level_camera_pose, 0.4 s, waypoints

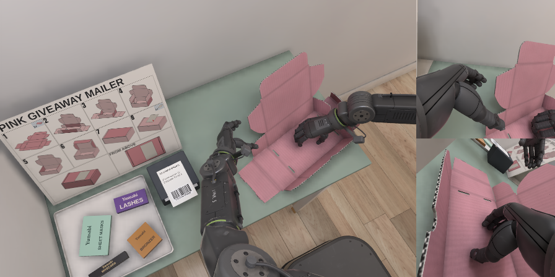R 317 944 414, -1 100 -5, -100 -1 -7, 46, tips 13 8 104, 18 66 105, 4 68 104, -11 69 102, -23 71 92. L 101 817 382, 72 58 38, 52 -9 -85, 75, tips 12 5 105, 17 -83 105, 3 -83 105, -10 -83 102, -24 -83 88. Base. Camera 1738, 0 91 41, 100 0 0
R579736353499600495400499493046t500500500i500500500m500500500r500500500l500500500 L525704346572558538552491415075t500500500i500500500m500500500r500500500l500500500 B500500500

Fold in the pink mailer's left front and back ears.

R580738353499600494400498493044t500503500m499500501r500501500l500501500 L540709324560572535554495416075t500501500r500499500
